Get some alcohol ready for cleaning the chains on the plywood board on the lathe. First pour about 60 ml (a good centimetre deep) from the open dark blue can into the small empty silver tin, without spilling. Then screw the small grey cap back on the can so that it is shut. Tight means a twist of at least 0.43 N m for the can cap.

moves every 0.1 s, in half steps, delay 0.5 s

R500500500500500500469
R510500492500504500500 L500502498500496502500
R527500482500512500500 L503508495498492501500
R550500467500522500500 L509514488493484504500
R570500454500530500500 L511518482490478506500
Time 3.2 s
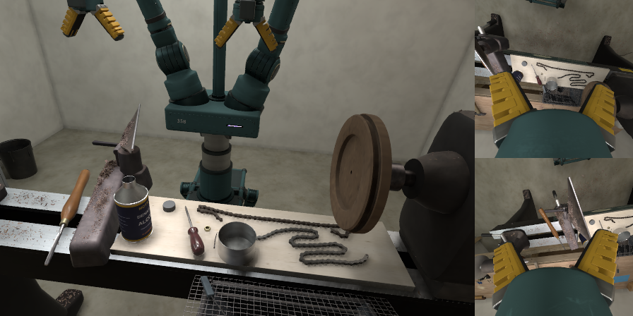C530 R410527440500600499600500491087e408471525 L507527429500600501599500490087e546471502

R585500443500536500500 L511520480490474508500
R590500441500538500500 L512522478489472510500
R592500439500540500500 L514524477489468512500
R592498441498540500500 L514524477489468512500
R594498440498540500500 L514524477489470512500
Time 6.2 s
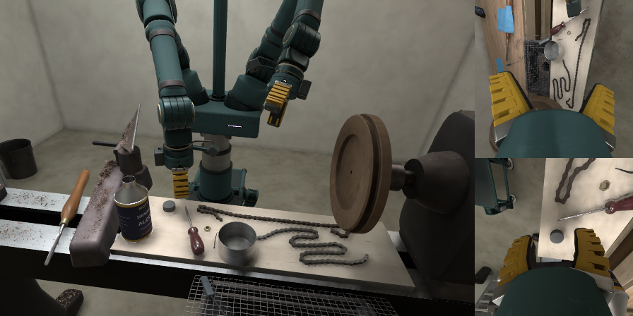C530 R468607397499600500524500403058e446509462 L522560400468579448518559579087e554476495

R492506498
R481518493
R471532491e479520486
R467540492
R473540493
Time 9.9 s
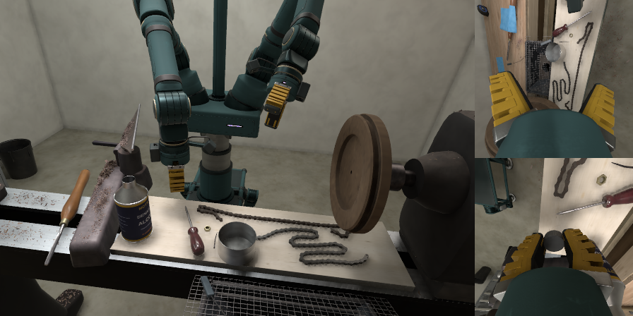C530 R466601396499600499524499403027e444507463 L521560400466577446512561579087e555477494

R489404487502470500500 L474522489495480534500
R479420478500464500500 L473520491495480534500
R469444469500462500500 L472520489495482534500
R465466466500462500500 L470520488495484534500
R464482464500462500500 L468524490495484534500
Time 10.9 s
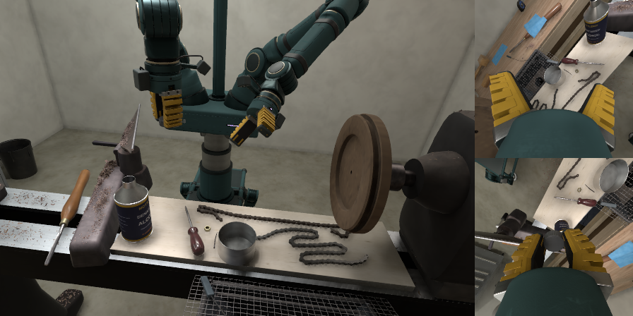C530 R463557391500600499563499422027e439496470 L507570394455552427453555569087e580501480

R464504462500464500500 L446534494494490538500
R467502467500468500500 L439538497496490538500
R476502473500476500500 L426540498495494536500
R482502483500484502500 L418546499493494535500
R490502491500492502500 L407548501493496533500
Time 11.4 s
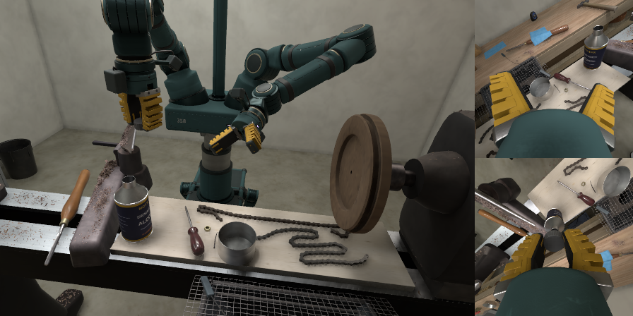C530 R453556380500600499585499448027e436506463 L497577392452536420429538560087e590529469

L402548502493498529500
R500500500 L408544505493498521500
L418540506494498517500
L439528505495500511500
L458520504498502508500
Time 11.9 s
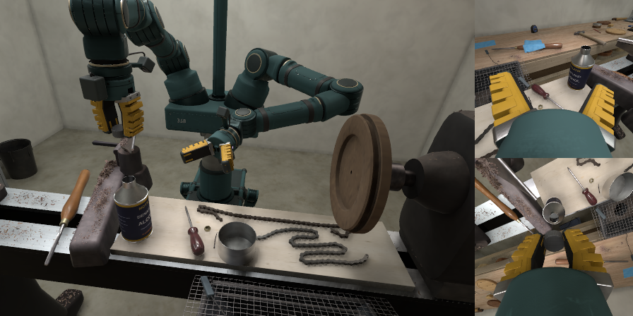C530 R446556372500600499596499471027e437520456 L480586391449516415416515553087e585567460

L481510501499500504500
hold
L500500500
hold
L499500498
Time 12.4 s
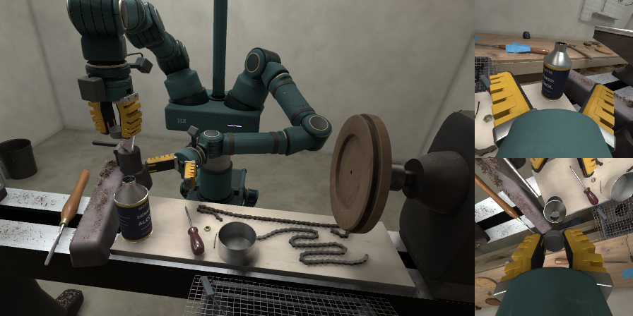C530 R445556372500600499596500472027e438521455 L459597392449502414414501551087e566593456

L493504486
L485508471498500500500
L475512454
L469516444498500501500
L469514444
L473510452e460486477
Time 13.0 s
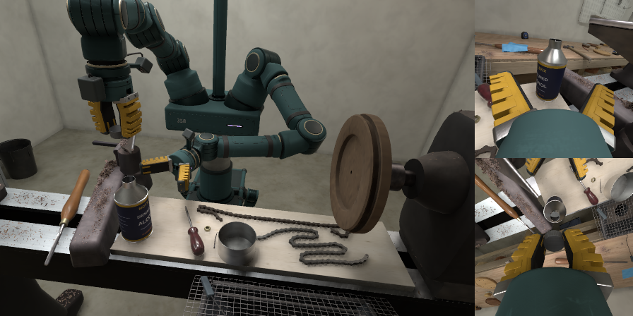C530 R445556372500600499596500472027e438521455 L456598392449501414414500551087e563596456

R500500500 L474502456e466468473
L476500459e467472477
L480498464e469484486
L484500473e475494492
L491500485e487498495
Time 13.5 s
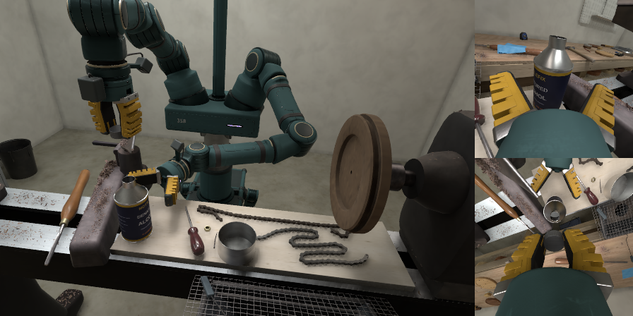C530 R445556372500600499596500472027e438521455 L450601381449499414414500551087e554597453

Le494500499
hold
L502498500500500500460
L500502500500500500460
L500500500500500500460
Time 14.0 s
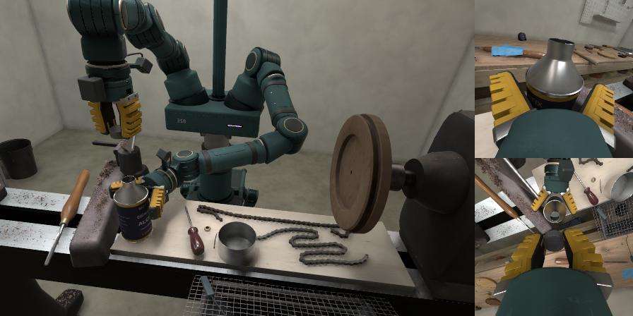C530 R445556372500600499596500472027e438521455 L444601371449499414414500551087e545592448

L500500500
hold
L500500500500500500460
L500500500500500500490
L500500500500500500490
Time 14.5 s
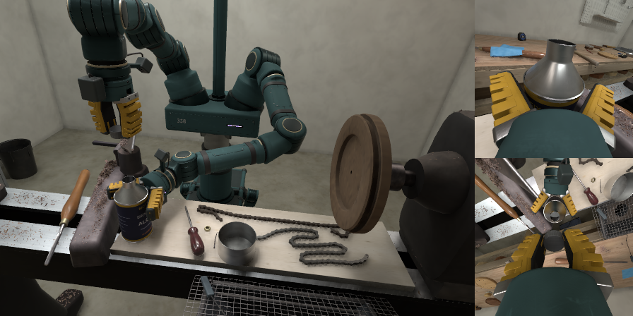C530 R445556372500600499596500472027e438521455 L444601370449499414414500551087e545592448

L500498500500500500490
L500484500
L502466500
L504452499
L504448499
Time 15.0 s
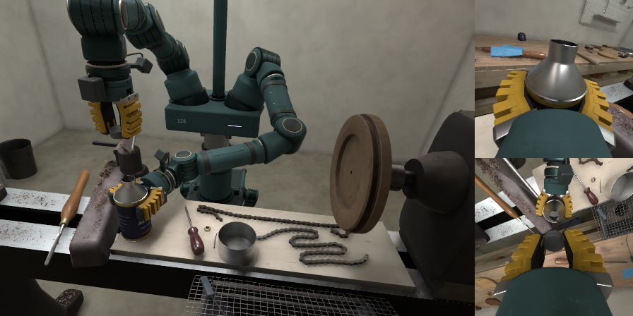C530 R445557372500600499596500472027e438521455 L444601370449499414414500551064e545592448

L502454499
L500462498
L500478498
L500490500
hold
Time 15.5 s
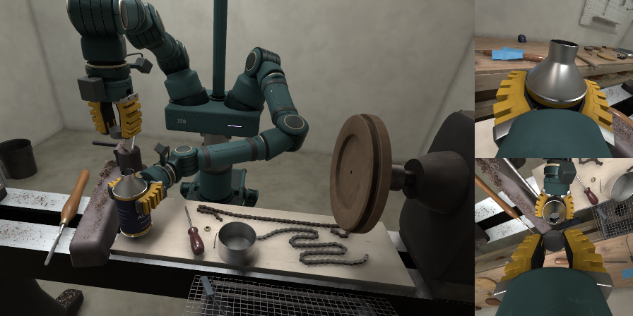C530 R445556372500600499596500472027e438521455 L444596370449499414414500551064e546588447

hold
L518496492
L541494486500498500500
L565490480498494500500
L583488476499492498500
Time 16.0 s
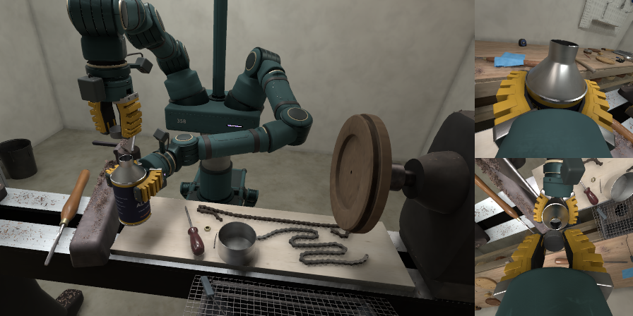C530 R445556372500600499596500472027e438521455 L445588370449499414414500551064e547583445

L593486475498492493500
R500500500498494500500 L602486475494492490500
R500500500498468500500 L603490479493490488500
R500500502500438500500 L603490483493490486500e564470523
R501500502502414500500 L601488487494490484500e560464524
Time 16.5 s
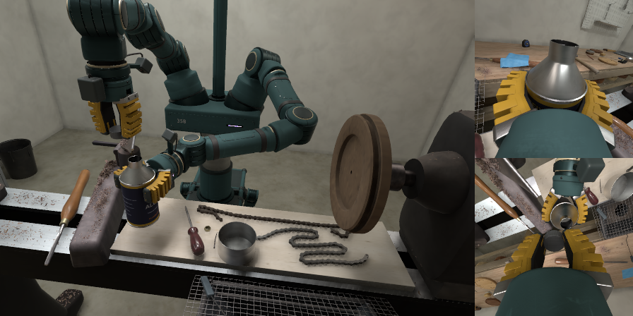C530 R445557372500600499596500472027e438521455 L452587367451499413413500549064e552582446

R500500500500400500500 L607488484494488484500e559466528
R500498500500394500500 L605490484492488482500e555468529
R500502500500392500500 L603494483491490477500
R500502500500394500500 L593498483491492473500
R500498500500394500500 L585504485488492466500
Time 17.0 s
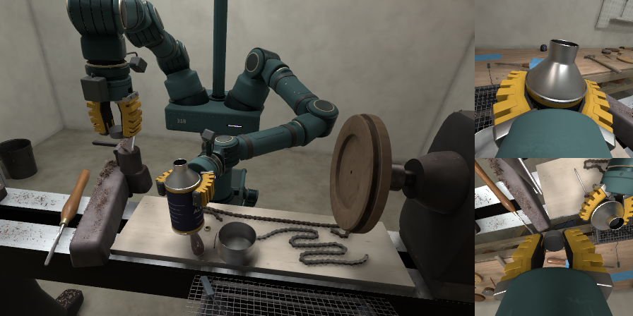C530 R445556372500600498600499493027e437520456 L477584361458499409410510542064e569576451

R500498502500396500500 L565510490489492464500
R500500500500396500500 L550512490489494464500
R498500500500394500500 L542514488489494464500
R500500500500392500500 L536516489489496464500
R502500500500394500500 L529514493490496466500
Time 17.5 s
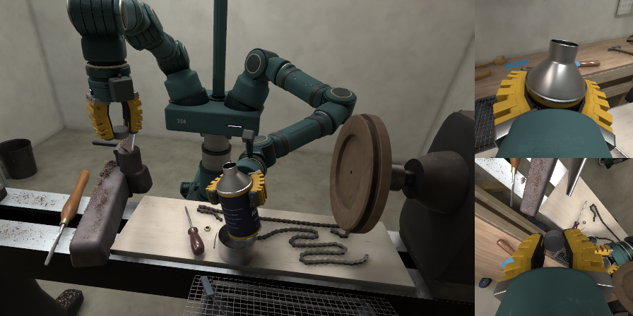C530 R446557372501600500566499576027e436521455 L504583357466499406410530532064e582568458

R500500500500394500500 L524514496492498469500
R500500500500402500500 L516512496494498476500
R498500500498420500500 L511508497498498485500
R500500500498452500500 L504502499498498491500
R498498501500482500500
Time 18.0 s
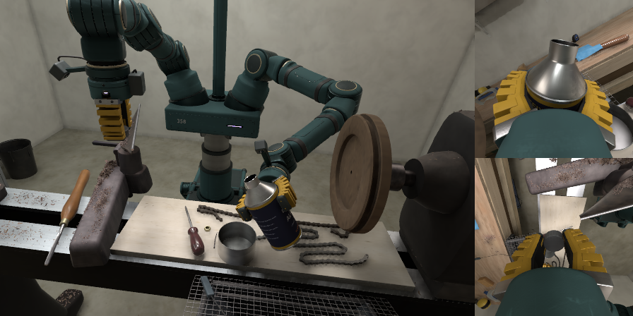C530 R447557372501600501478499598027e435522455 L517587354471499404423560523064e586564461

L500498500
hold
hold
hold
L504508501497502489500
